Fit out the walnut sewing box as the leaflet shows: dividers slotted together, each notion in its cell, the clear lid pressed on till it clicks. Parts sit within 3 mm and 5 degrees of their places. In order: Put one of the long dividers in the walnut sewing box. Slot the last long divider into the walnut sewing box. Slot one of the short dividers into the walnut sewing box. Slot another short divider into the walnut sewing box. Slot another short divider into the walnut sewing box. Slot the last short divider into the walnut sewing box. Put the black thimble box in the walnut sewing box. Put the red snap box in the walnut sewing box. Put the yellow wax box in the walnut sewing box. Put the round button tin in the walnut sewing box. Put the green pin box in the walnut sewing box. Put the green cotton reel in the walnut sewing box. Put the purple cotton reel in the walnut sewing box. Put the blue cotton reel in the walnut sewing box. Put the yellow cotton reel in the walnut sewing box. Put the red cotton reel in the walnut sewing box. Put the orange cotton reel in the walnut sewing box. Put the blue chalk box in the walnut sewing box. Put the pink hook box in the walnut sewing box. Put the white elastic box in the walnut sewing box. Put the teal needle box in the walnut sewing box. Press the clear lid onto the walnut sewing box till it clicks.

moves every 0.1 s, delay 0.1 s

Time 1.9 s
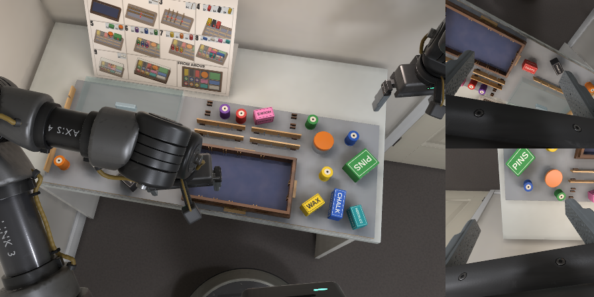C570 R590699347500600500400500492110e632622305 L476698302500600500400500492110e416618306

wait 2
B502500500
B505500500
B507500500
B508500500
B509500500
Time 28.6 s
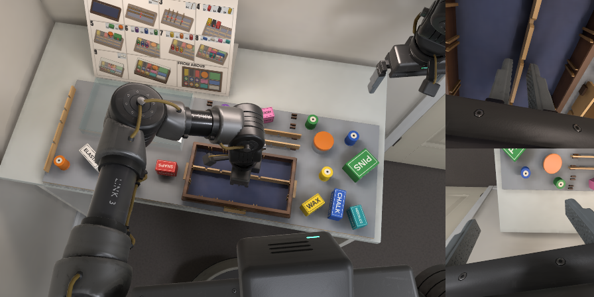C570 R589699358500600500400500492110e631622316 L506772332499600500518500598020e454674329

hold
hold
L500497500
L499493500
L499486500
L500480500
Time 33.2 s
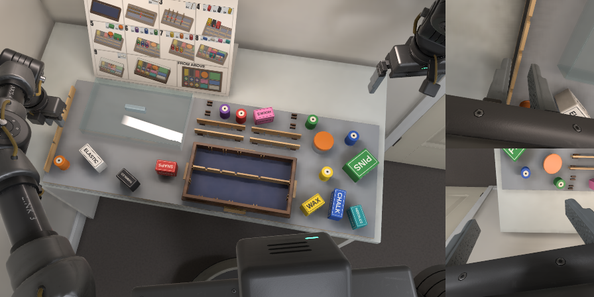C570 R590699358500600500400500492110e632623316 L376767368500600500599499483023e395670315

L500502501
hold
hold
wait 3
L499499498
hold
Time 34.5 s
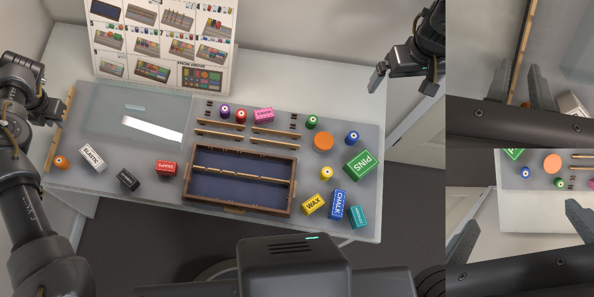C570 R589699358500600500400500492110e631623316 L376768368500600500599500483023e395671314

L500504500
L500507500
L500510500
L500511500
L499511500
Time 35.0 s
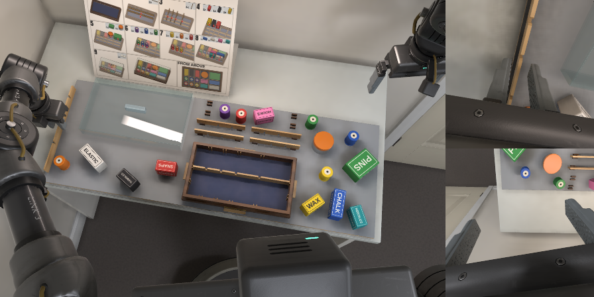C570 R589699358500600500400500492110e631623316 L376771368500600500599499483023e396673315

L500508500
L500506501
hold
hold
L500500499
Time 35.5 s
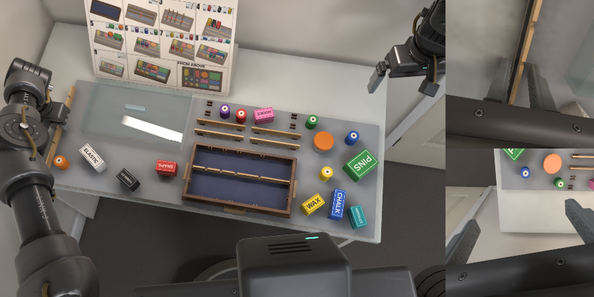C570 R589699358500600500400500492110e631623316 L376774369500600500599500483023e399677316

R501499500 L501500500
hold
hold
R500500500 L499500499500500500477
hold
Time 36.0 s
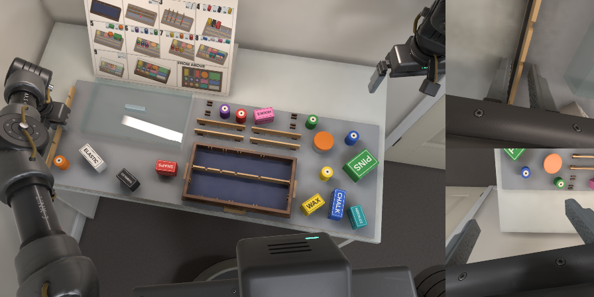C570 R590699358500600500400500492110e631623316 L376774369500600500599500483023e399677316

hold
hold
hold
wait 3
L500497500
L500494500
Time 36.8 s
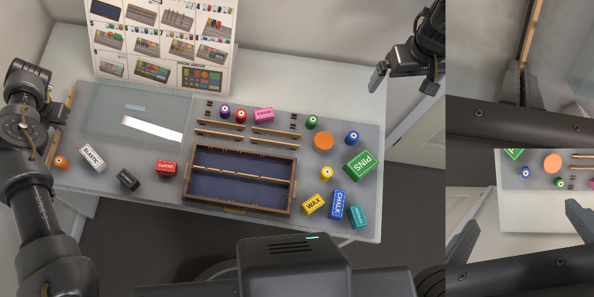C570 R590699358500600500400500492110e631623316 L376774369500600500599500483003e399677316

L500488499
L500482499
L500477500
R500500499 L500475500
L501474500
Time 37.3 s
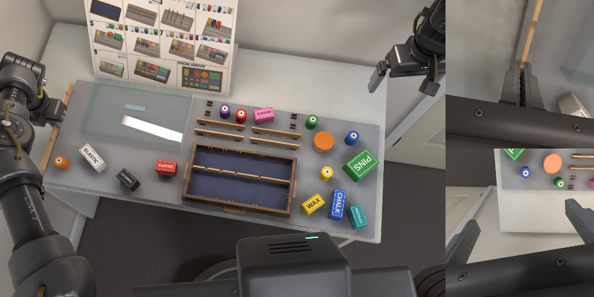C570 R589699358500600500400500492110e631623316 L376768368500600500599500483003e395671314

L501473499
R500500500 L504476498500498500500
L509480496500496500500
L517486493500494500500
L525491491500492500500
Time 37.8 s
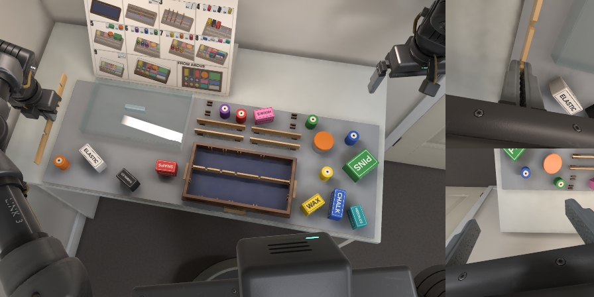C570 R589699358500600500400500492110e631623316 L377755368500600500599500486003e389661311

L532495488500489500500
L537498486500487499500
L539500485499487499500
L539501485499487499500
L539501486500486500500
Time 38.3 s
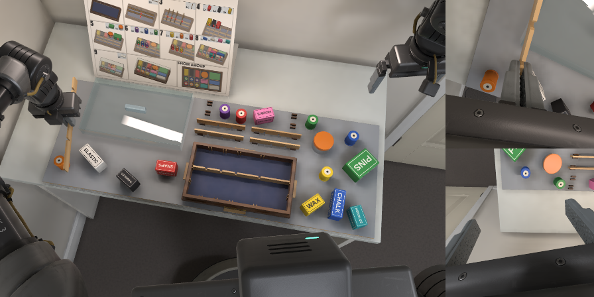C570 R589699358500600500400500492110e631623316 L394753362500600501600500505003e383658307

L538501486500486500500
L538500486499487500500
L539499486499487499500
L540499486500486499500
L539500486500486500500e510501508
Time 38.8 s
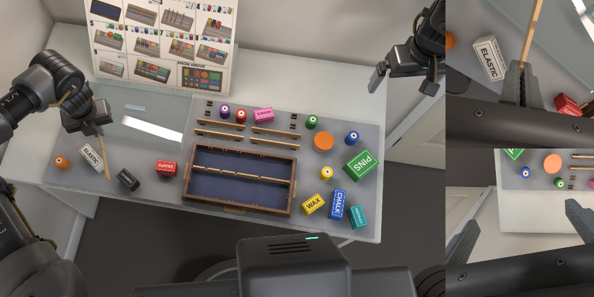C570 R589699358500600500400500492110e631623316 L414753354500600500596500529003e384660307

L539500486500487500500e514495512
L539501485500487500500
L539501485500486500500e515500511
L538500485499486499500
L539500486499487499500e522496516
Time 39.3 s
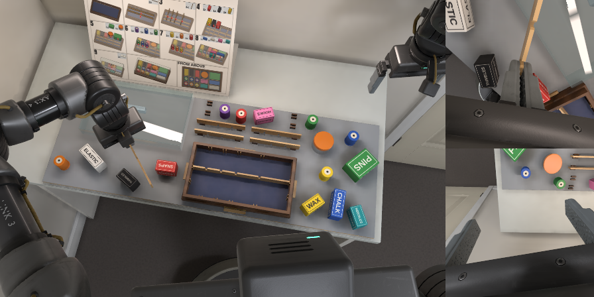C570 R590699358500600500400500492110e632622316 L434753347500600501585500552003e391660313

L539500486500487500500
L539498486500486500500e525497516
L539498486500486500500
L539499486500487500500e531495516
Re501498501 L539500486500487500500e533494515
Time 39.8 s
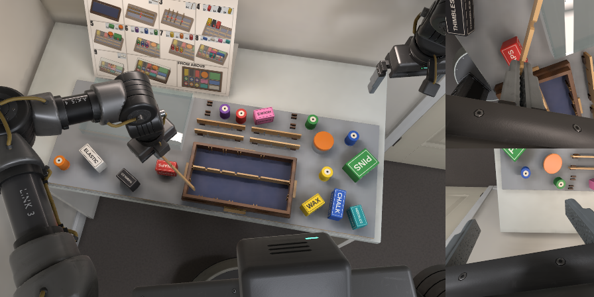C570 R590699358500600500400500492110e631623315 L454753340500600501570500571003e403659320

L537500486499486500500
L538501485499486499500
L539499486500487499500e533501511
L539500485500487500500e540493512
L539500485500487500500
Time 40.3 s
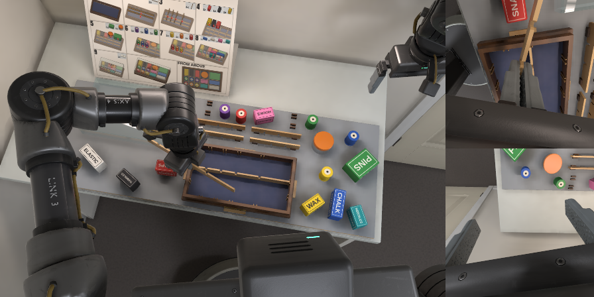C570 R589699358500600500400500492110e631623316 L475753332500600500551500586003e420659327

L539500485500486500500
L538500486500486500500e539503506
L538500486500487500500e542497505
L534502487500489500500e539494503
L528504489500490499500
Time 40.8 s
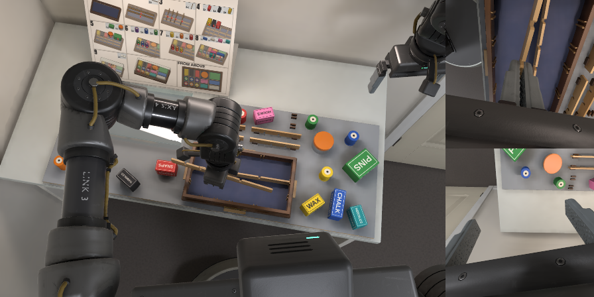C570 R589699358500600500400500492110e631623316 L495753325500600500529500596003e441658331

L519508493500493500500
L512512495500496500500
R499500500 L505515498500498500500
R499500500 L501516499
L499515500
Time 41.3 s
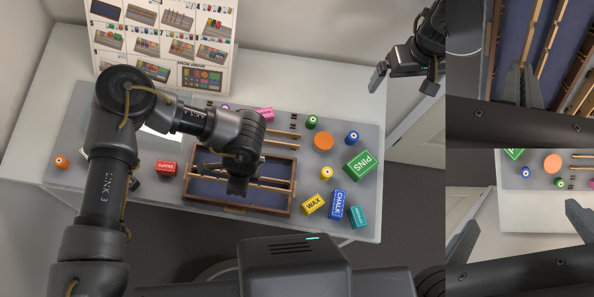C570 R590699358500600500400500492110e631623316 L504758321500600500518500598003e451661331

L500513500
L500510500
L500506500
hold
hold
